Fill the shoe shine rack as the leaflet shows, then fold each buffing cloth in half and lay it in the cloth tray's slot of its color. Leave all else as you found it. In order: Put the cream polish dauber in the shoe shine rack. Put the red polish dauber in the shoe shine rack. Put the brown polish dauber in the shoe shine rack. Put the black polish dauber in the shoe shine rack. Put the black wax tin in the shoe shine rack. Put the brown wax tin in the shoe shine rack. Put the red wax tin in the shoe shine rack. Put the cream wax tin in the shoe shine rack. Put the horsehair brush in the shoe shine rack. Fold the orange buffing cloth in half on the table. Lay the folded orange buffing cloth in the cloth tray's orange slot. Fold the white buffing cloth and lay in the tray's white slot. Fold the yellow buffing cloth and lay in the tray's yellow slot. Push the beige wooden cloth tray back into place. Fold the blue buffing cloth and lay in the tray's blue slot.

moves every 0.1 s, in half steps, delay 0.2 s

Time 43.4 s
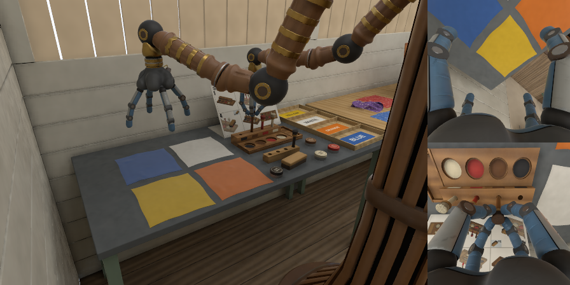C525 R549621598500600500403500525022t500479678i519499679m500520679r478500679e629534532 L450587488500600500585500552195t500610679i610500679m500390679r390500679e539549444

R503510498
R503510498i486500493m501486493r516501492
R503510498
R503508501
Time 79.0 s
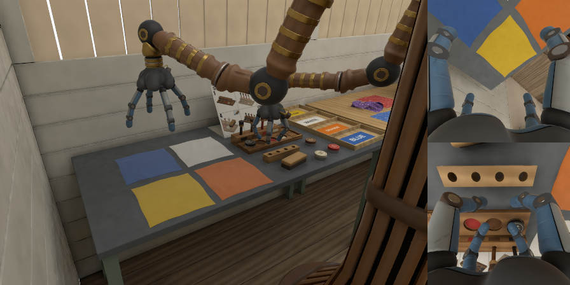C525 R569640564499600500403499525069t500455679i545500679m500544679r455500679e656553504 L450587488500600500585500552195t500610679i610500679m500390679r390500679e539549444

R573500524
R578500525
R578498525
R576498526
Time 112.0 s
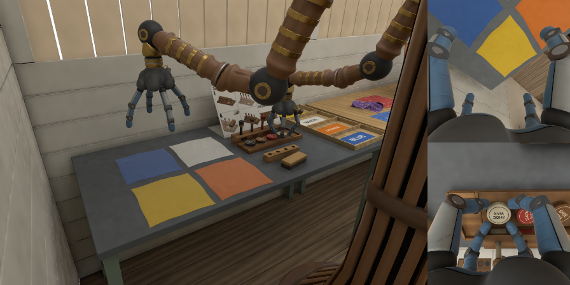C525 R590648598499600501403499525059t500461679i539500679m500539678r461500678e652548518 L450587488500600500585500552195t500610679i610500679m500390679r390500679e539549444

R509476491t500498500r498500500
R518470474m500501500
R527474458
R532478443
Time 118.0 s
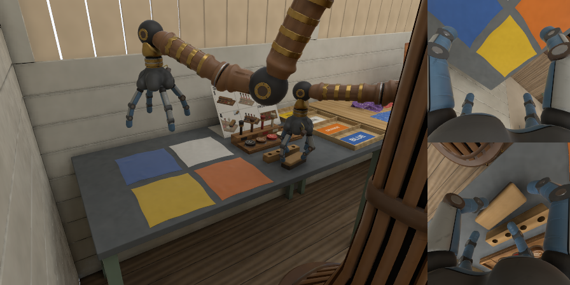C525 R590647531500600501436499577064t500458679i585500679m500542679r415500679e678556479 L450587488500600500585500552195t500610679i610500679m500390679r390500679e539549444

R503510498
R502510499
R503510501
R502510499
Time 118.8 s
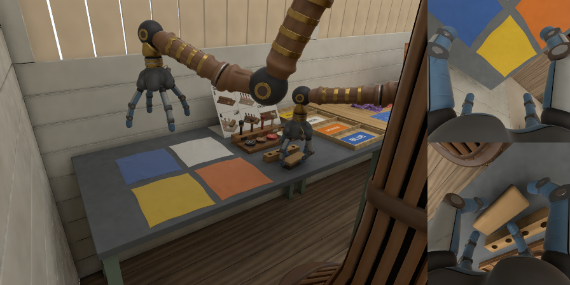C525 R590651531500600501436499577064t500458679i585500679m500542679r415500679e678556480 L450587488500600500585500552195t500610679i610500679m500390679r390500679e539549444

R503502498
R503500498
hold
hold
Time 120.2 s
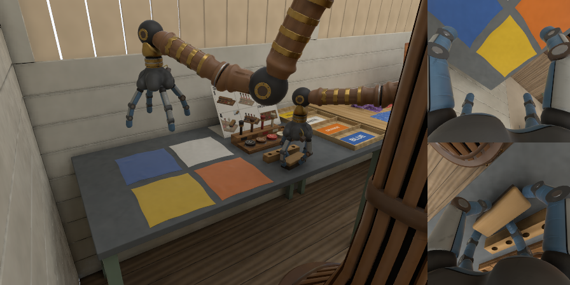C525 R590652531500600501436499577050t500466682i574500679m500537680r425500679e678556480 L450587488500600500585500552195t500610679i610500679m500390679r390500679e539549444

Rt500510497
Rt500512495
Rt500512495m499497501
Rt500512494m499497500
R503492501
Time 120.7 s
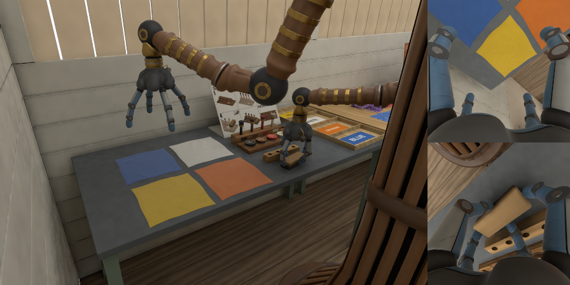C525 R590652531500600501436499577047t500471681i573501679m500538683r426501679e678556480 L450587488500600500585500552195t500610679i610500679m500390679r390500679e539548444

R503484501
R503474501
R504462500
R503452501500498500500
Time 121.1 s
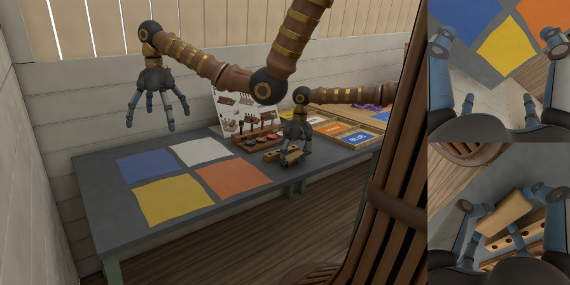C525 R590649531500600501436499577047t500474679i573501679m499541684r425501679e678556480 L450587488500600500585500552195t500610679i610500679m500390679r390500679e539549444

R503450505500494500500
R511458519500484500500
R519472533500474500500
R521484541499470498500
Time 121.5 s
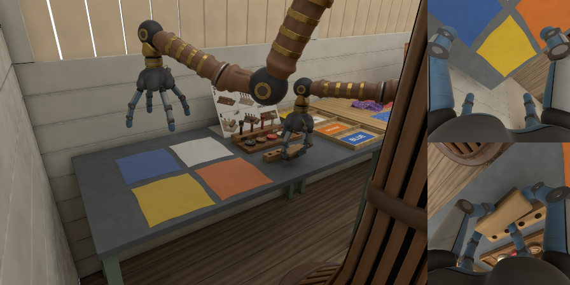C525 R591639533500600501432499573047t500474679i573501679m499541684r425501679e680556479 L450587488500600500585500552195t500610679i610500679m500390679r390500679e539549444

R521494546499470498500
R522498547500470500500
R522498547500472500500
R523498545500472500500
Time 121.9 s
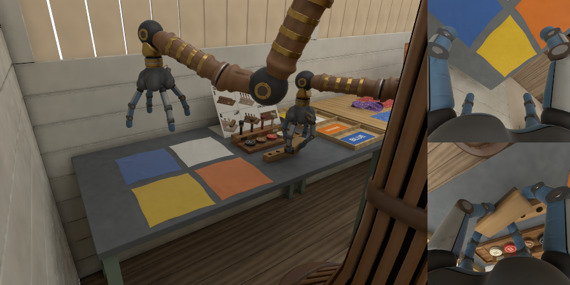C525 R595637543500600500417500555047t500474679i573501679m499541684r425501679e678556481 L450587488500600500585500552195t500610679i610500679m500390679r390500679e539549444

R525498545502470499500
R525498545502470499500
R524498546500472500500
R522500547500472500500
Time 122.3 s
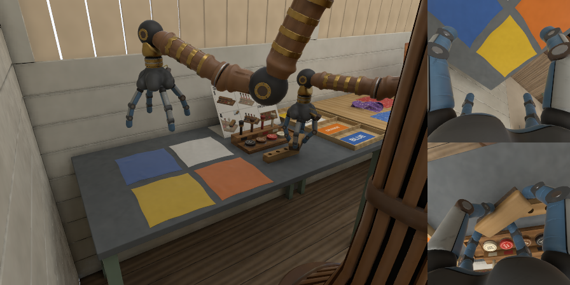C525 R600637553500600500406500535047t500474679i573501679m499541684r425501679e677556483 L450587488500600500585500552195t500610679i610500679m500390679r390500679e539549444

R522498547501470502500
R525498548503470501500
R524498546502472499500
R522498547500472500500
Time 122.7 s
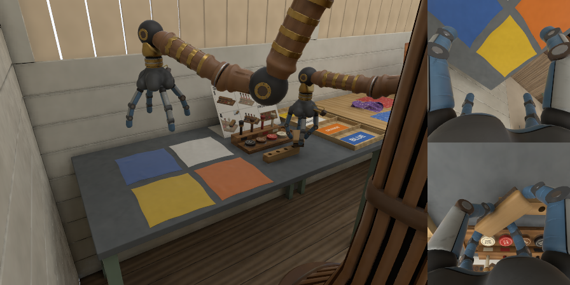C525 R604637563499600500401499515047t500474679i573501679m499541684r425501679e675556487 L450587488500600500585500552195t500610679i610500679m500390679r390500679e539549444

R522498547500470500500
R524500546502470499500
R522498547502472499500
R524498546500472500500
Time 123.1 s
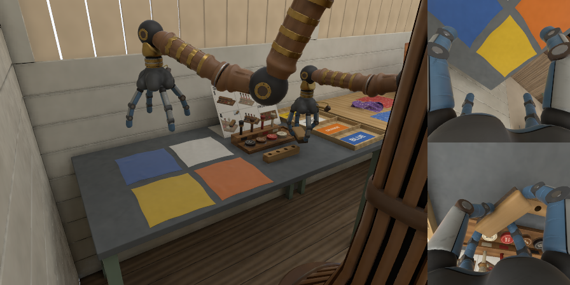C525 R608637574499600500400499492047t500474679i573501679m499541684r425501679e671556492 L450587488500600500585500552195t500610679i610500679m500390679r390500679e539549444

R520496548500470500500
R518498549500470500500
R515498551503472501500
R508500548503472501500
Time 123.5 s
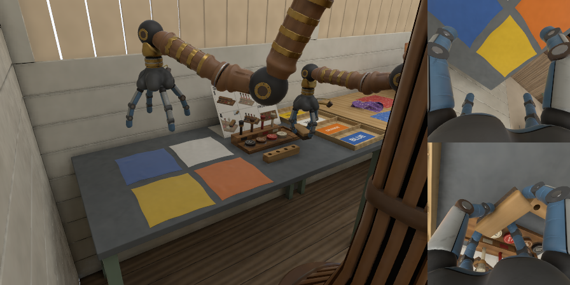C525 R612637584500600500405500469047t500474679i573501679m499541684r425501679e668555498 L450587488500600500585500552195t500610679i610500679m500390679r390500679e539549444

R503500546500472500500
R499500547500482500500
R492500548502492499500
R486502549
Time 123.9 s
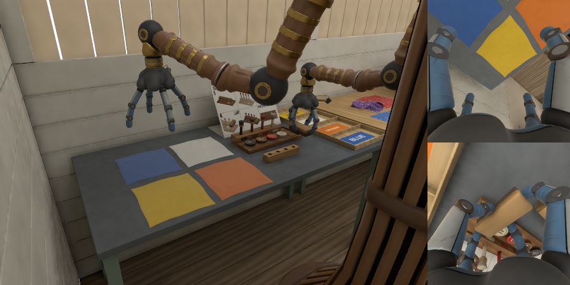C525 R613638595499600499413499450047t500474679i573501679m499541684r425501679e663553506 L450587488500600500585500552195t500610679i610500679m500390679r390500679e539549444

R481502547
R477500545
R475500541
R474504540
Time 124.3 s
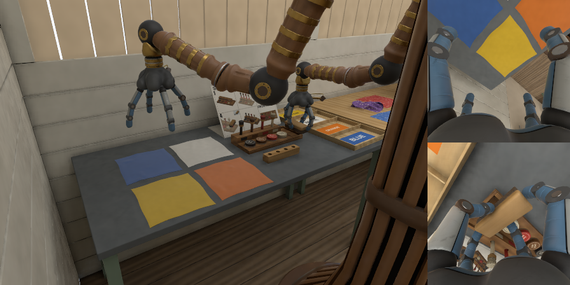C525 R609639606500600500414500448047t500474679i573501679m499541684r425501679e657550516 L450587488500600500585500552195t500610679i610500679m500390679r390500679e539549444

R478508538
R487516526
R495522512
R501518502
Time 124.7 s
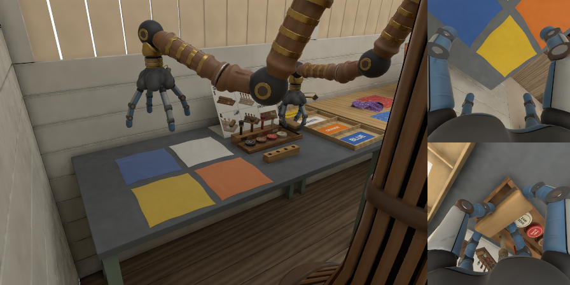C525 R604641615500600500414500449047t500474679i573501679m499541684r425501679e651546526 L450587488500600500585500552195t500610679i610500679m500390679r390500679e539549444

R503510498
R503504496501500502500
hold
hold
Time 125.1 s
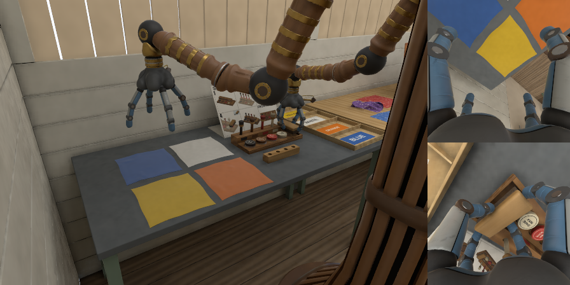C525 R603645616500600500414500449047t500474679i573501679m499541684r425501679e651545527 L450587488500600500585500552195t500610679i610500679m500390679r390500679e539549444

R504498503499500503500
R505500504498498505500
R505500504495498507500
R507502505495498507500
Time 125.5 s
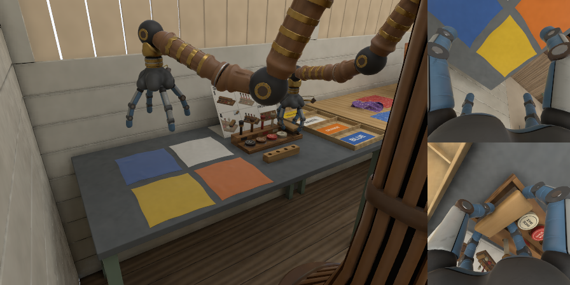C525 R603645616498600500414498448047t500474679i573501679m499541684r425501679e651545527 L450587488500600500585500552195t500610679i610500679m500390679r390500679e539549444

R505502504497498506500
R505500502498498505500
hold
hold
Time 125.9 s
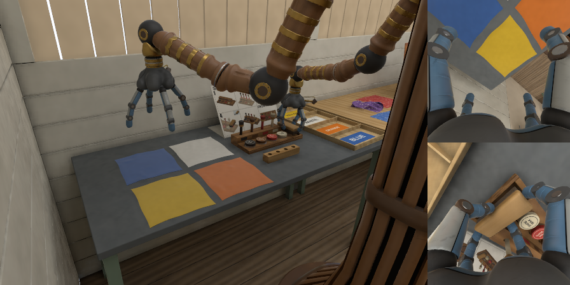C525 R604646617493600496416492447047t500474679i573501679m499541684r425501679e651544529 L450587488500600500585500552195t500610679i610500679m500390679r390500679e539549444

R502498499
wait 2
R502500499
R503502498
R503502498
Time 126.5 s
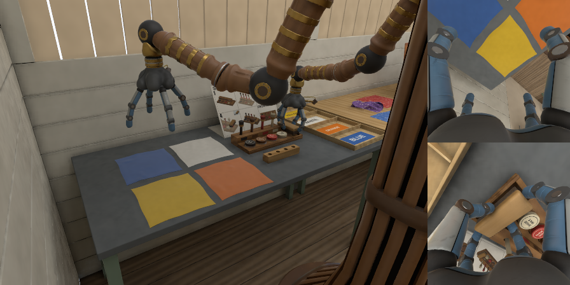C525 R604646617493600496416492447047t500474679i573501679m499541684r425501679e651544529 L450587488500600500585500552195t500610679i610500679m500390679r390500679e539549444

R503504498498500501500
R502504499
R502506499
R502506499
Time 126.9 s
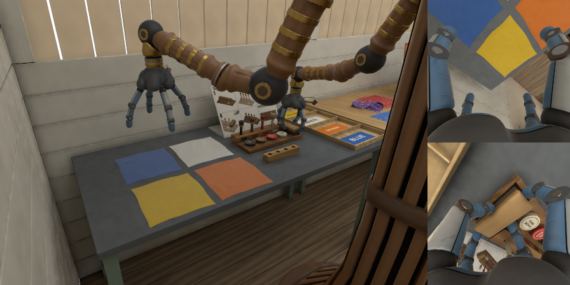C525 R604647617492600496416491447047t500474679i573501679m499541684r425501679e651544530 L450587488500600500585500552195t500610679i610500679m500390679r390500679e539549444

R503504498
R503504496
R503504496
R502506499
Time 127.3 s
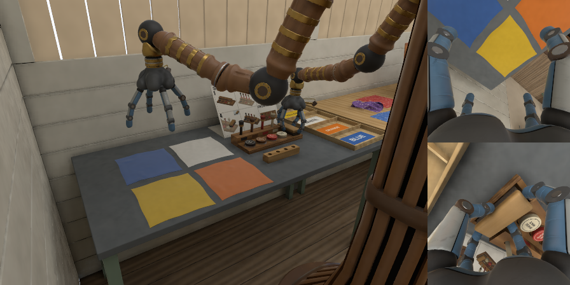C525 R604648617492600496416491447047t500474679i573501679m499541684r425501679e651544530 L450587488500600500585500552195t500610679i610500679m500390679r390500679e539549444

R502506499
R502504499
R502498499
hold
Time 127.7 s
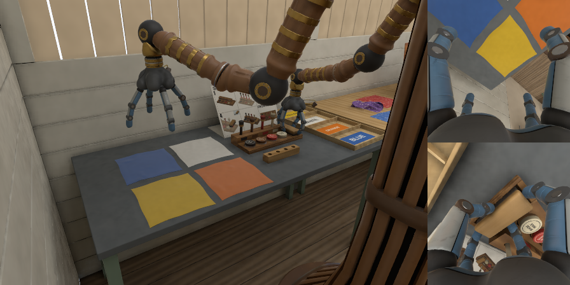C525 R604650617492600496416491447047t500475679i573501679m499541684r426501679e651543531 L450587488500600500585500552195t500610679i610500679m500390679r390500679e539549444

R502498499
hold
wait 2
Rt500496499i507500500m500504500r493500500
Rm500503500
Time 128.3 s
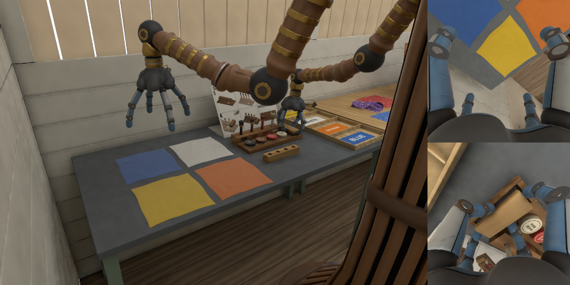C525 R604650617492600496416491447047t500475679i573501679m499542684r425501679e651543531 L450587488500600500585500552195t500610679i610500679m500390679r390500679e539549444

Ri507500500m500503500r493500500
Rt500496499i506500500m500503500r495500500
Rt500496499i503499500r498499500
Rt500495500m500503499
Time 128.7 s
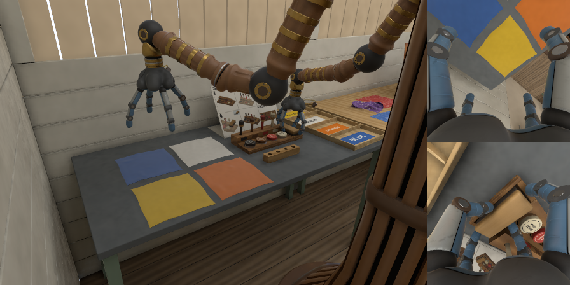C525 R604650617492600496416491447056t500469677i582501679m499546684r418501679e651543531 L450587488500600500585500552195t500610679i610500679m500390679r390500679e539549444

Rt500493502m501503500
Rt500493502m501503500
Rt500495501m500503499
Rm500503499
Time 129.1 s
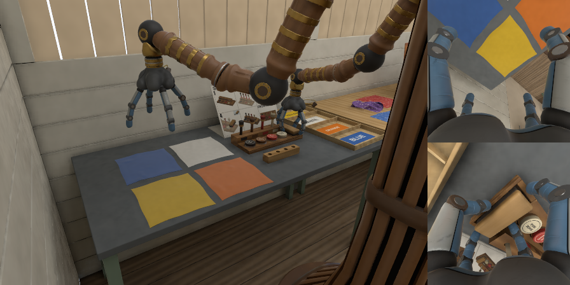C525 R604649617492600496416491447066t500462679i582500679m500548684r417500679e651543531 L450587488500600500585500552195t500610679i610500679m500390679r390500679e539549444

Rm500503499
Rm500503499
Rm500503499
R503492498m500503499
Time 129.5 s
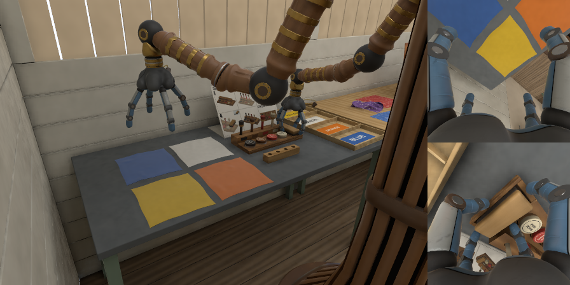C525 R604649617492600496416491447072t500460679i582500679m500552682r417500679e651543531 L450587488500600500585500552195t500610679i610500679m500390679r390500679e539549444

R503484496m500503499
R504474495m500503499
R508470493m500502499
R511466487m500500499
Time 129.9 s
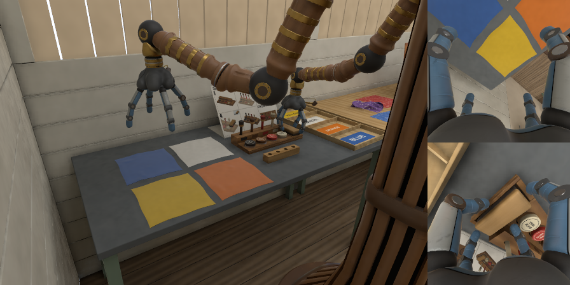C525 R604646617492600496416491447075t500460679i582500679m500555681r417500679e652544529 L450587488500600500585500552195t500610679i610500679m500390679r390500679e539549444

R513464482m500499499
R514470481m500498499
R512476484
R509484488m500498499
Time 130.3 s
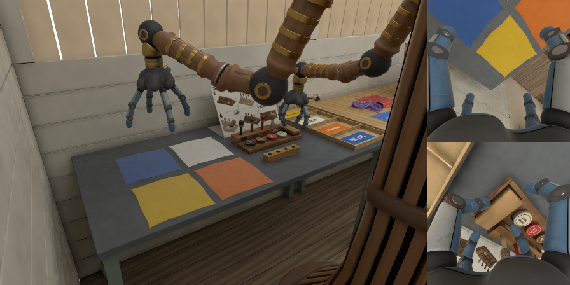C525 R607639614492600496416491447074t500460679i582500679m500554680r417500679e655547523 L450587488500600500585500552195t500610679i610500679m500390679r390500679e539549444

R505490493
Rm500499499
hold
R502498499
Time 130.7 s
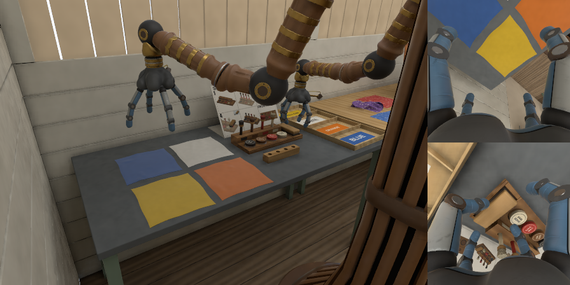C525 R608637612492600496416491447072t500460679i582500679m500552679r417500679e656548521 L450587488500600500585500552195t500610679i610500679m500390679r390500679e539549444

hold
R503498496t500502500i498500500m500497500r502500500 L503498498t500497500i497500500m500503500r503500500
R502496487500502500500i492500500m500492500r508500500 L509502500500498500500t500492500i491500500m500509500r509500500
R501492474500504500500i489500500m500488500r511500500 L514508501500494500500t500488500i488500500m500512500r512500500
R501488456500508500500i488500500m500488500r511500500 L522518502501492497500t500490500i489500500m500511500r511500500
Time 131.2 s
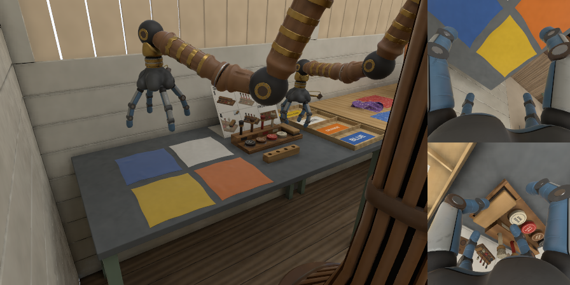C525 R608637611492600496415491447068t500462679i580500679m500549679r420500679e656549520 L450587488500600500585500552192t500606679i606500679m500394679r394500679e539549444

R501484440498512501500i488500500m500495500r512500500 L531524503501490497500t500492500i489500500m500511500r511500500
R497482426496516500500i488500500m500496500r512500500 L537532505501486497500t500495500i489500500m500511500r511500500
R493482417496518500500i488500500r512500500 L541534507501484497500t500495500i489500500m500511500r511500500
R480484415497518502500i488500500r512500500 L542536506501484497500t500494500i489500500m500511500r511500500
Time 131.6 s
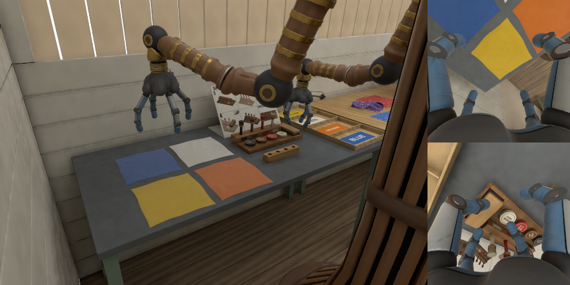C525 R607633599492600495411491455058t500462679i565500679m500540679r434500679e661552510 L456593489502600500580498559165t500594679i591500679m500409679r409500679e544550442

R469486419497518502500i488500500r512500500 L541536504501484497500t500492500i489500500m500511500r511500500
R456492426496518500500i487500500r513500500 L540536503502484495500t500492500i489500500m500512500r511500500
R448496431494518501500i487500500r513500500 L540534503502484495500t500491500i488500500m500512500r512500500
R444500433494518501500i487500500r513500500 L540536505501484497500t500491500i488500500m500512500r512500500
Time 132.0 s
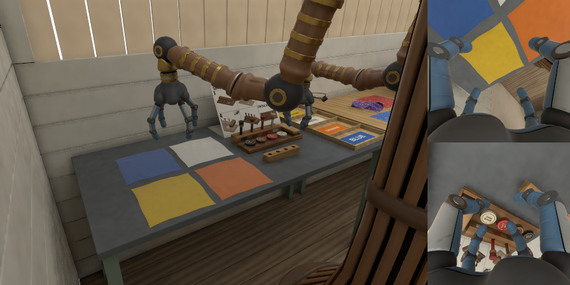C525 R599630579491599495405490470056t500462679i548500679m500538679r451500679e666555499 L466602490506600501571495570139t500584679i576500679m500425679r424500679e550552439

R442502436497518502500t500503499i497500499m500496499r503500499 L540538505501484497500t500491500i488500500m500512500r512500500
R442502436497516502500t500506498i495500497m500491497r505500497 L543538503501484497500t500491500i488500500m500512500r512500500
R442500434497516502500t500499500i499500500m500500499r501500500 L543536503503484496500t500491500i488500500m500512500r512500500
R440500433497518502500t500497501i497500501m500503501r504500501 L542534502503484496500t500489500i488500500m500512500r512500500
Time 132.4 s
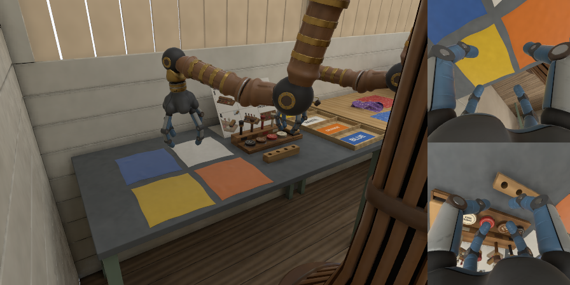C525 R587631567490599494402489482050t500465678i541500678m500534678r459500678e666555496 L474610492507600502562494578116t500573679i563500679m500437679r437500679e556554435

R439500436497518502500 L540534503501484497500t500488500i488500500m500512500r513500500
R439500436497518502500m500503501 L541536504500484496500t500488500i487500500m500513500r513500500
R440502437497518502500 L541534507502484495500t500487500i487500500m500513500r513500500
R440504437497516502500 L542534506503484496500t500487500i493500500m500506500r506500500
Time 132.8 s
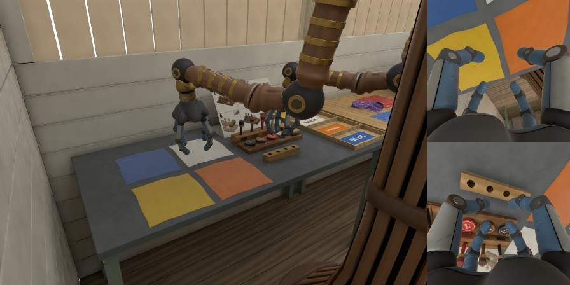C525 R573631552488599493401488497055t500462679i538500679m500537679r462500679e665555494 L483618493510599503552492585087t500559679i548500679m500452679r452500679e561555432

R439502436497516502500 L542536506501484497500t500487500i494500500m500506500r506500500
R440502437497518502500 L542536506501484497500t500487500i496500500
R440502437497518502500 L541538507501484497500t500493497i487500495m500514495r514500495
R440502437497518502500 L537542505503484496500t500498500i498500500m500502500r502500500
